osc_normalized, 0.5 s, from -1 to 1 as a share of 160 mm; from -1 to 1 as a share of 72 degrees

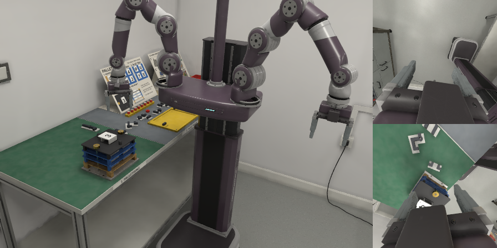R 195 -373 236, 1 0 -100, -74 68 0, 94. L 173 528 324, 0 0 -100, 0 -100 0, 94. Base. Camera 1266 546 817, -80 -42 -43, -48 88 4

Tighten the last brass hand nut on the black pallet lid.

[-0.040, -0.033, 0.030, 0.000, 0.000, 0.000, -1.00, 0.000, 0.000, 0.000, 0.000, 0.000, 0.000, -1.00, 0.000, 0.000, 0.000]
